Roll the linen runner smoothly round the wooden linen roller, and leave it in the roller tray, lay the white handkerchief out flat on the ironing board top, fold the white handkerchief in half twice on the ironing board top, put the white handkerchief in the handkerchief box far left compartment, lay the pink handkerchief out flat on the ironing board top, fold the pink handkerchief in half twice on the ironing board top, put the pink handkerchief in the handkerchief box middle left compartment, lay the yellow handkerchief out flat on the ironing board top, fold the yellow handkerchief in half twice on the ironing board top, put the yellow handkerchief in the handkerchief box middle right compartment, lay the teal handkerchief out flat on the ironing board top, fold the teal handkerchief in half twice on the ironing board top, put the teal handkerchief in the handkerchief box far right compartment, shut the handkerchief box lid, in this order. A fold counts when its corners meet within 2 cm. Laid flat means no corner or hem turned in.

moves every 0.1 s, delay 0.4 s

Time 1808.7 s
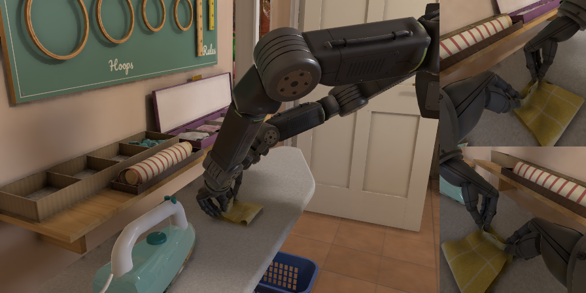C517 R506612494501591458400505507000t515535605i523542606m503538606r490538602l476540592e596550538 L499611476533591524571494429000t513466605i522459605m502460606r490462602l477460592e527513410

Li500516494
hold
hold
L501501500
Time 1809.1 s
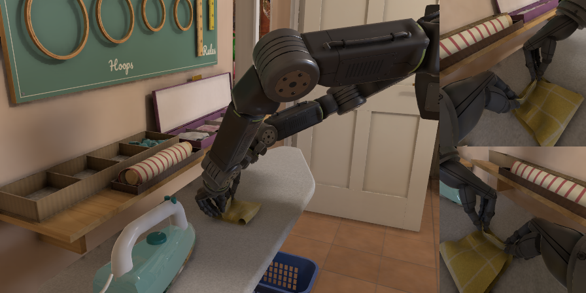C517 R505612495501590457400505508000t515535605i523542606m503538606r490538602l476540592e595549538 L498611477533591524570494429000t512466605i515456606m502460606r490462602l477460592e526513411

hold
hold
hold
hold
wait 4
